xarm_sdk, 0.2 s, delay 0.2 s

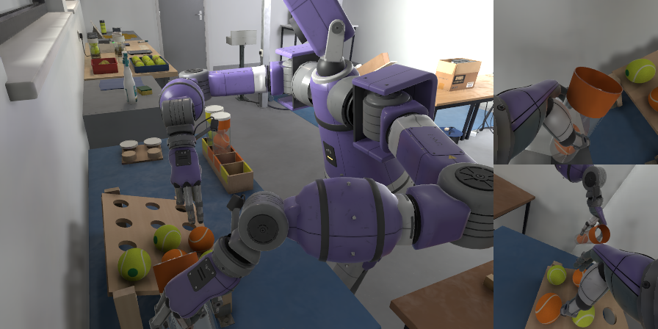R 467 75 214, -4 5 -100, 25 97 4, 78, tips 15 0 125, 24 93 126, 6 94 126, -10 40 66. L 551 341 188, 1 -15 -99, -100 -7 0, 67, tips 16 -6 124, 24 -88 125, 6 -88 125, -10 -43 55. Base. Camera 618 724 668, -35 -81 -46, -92 39 0
right.set_servo_cartesian([467.3, 74.7, 213.5, 177.6, -3.1, 165.3])
right.set_gripper_position(691)
right.move_thumb(14.8, 0.4, 124.6)
right.move_index(24.0, 93.3, 125.9)
right.move_middle(6.2, 93.6, 125.5)
right.move_ring(-9.7, 40.0, 66.0)
left.set_servo_cartesian([550.9, 340.7, 188.3, -179.8, -8.9, -85.7])
left.set_gripper_position(595)
left.move_thumb(15.5, -6.0, 124.5)
left.move_index(23.6, -88.0, 125.4)
left.move_middle(5.9, -88.4, 125.3)
left.move_ring(-9.9, -43.2, 55.3)
base.move(0.0, 0.0, 0.0)

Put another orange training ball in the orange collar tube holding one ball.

right.set_servo_cartesian([454.7, 53.2, 201.7, 179.6, -0.2, 174.7])
right.set_gripper_position(694)
right.move_thumb(14.8, 0.5, 124.7)
right.move_index(24.0, 94.0, 125.8)
right.move_middle(6.1, 93.5, 125.5)
right.move_ring(-9.8, 40.8, 65.2)
left.set_servo_cartesian([550.9, 340.7, 188.7, -179.8, -8.8, -85.7])
left.set_gripper_position(460)
left.move_thumb(16.6, -35.8, 120.5)
left.move_index(22.7, -74.6, 125.3)
left.move_middle(5.8, -73.1, 123.1)
base.move(0.1, 0.1, 0.0)
